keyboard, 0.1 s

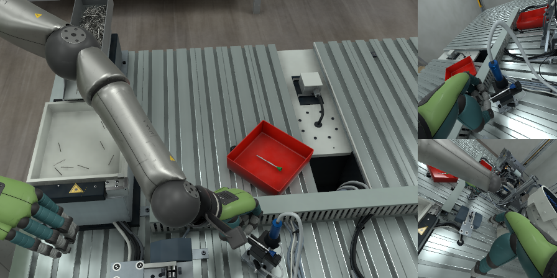R -257 536 265, 0 100 0, 99 0 -12, 96, tips 15 -12 123, 21 106 124, 4 106 125, -13 107 122, -28 104 102. L 71 712 333, 19 97 -17, -68 1 -73, 0, tips 18 -39 106, 20 -52 108, 6 -44 68, -10 -40 61, -21 -39 55. Camera 806, 0 78 62, 100 0 0

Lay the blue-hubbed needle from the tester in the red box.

L> r2 w1
